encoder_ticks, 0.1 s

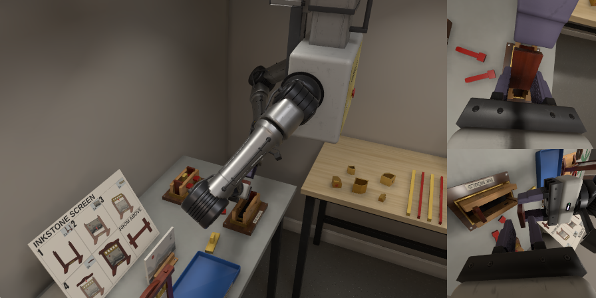R joints 56 27 -118 124 11 -38 -49, 232 38 193, 4 71 -71, 4 71 71, 26. L joints 40 51 -102 120 48 -23 -20, 236 98 145, -4 -71 -70, -100 6 0, 38. Torso joints 560. Base. Camera -161 1259 1114, 32 -78 -53, -93 -38 0
2685,2359,709,3460,2172,1615,1486,26,2499,2633,888,3414,2598,1783,1815,38,560,0,0,2048

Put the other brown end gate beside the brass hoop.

2678,2348,711,3447,2169,1617,1487,26,2500,2634,888,3414,2599,1782,1816,1,560,0,0,2048
